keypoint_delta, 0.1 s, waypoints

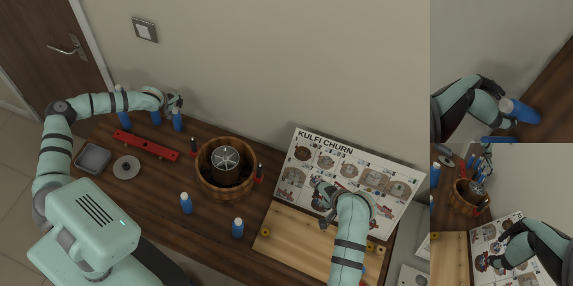R 271 1062 416, 0 100 0, -27 0 96, 20, tips 13 16 105, 13 62 105, 6 37 62. L -199 1216 861, -1 100 0, -52 0 -86, 45, tips 13 -10 105, 18 -67 105, 4 -67 105. Base. Camera 1352, -3 86 50, 100 4 0

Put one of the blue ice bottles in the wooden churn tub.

R500500501502501495499501504t500500500i500500500m499500500 L500500500503500504498500497t500498500i500501500m499499500 B500500500
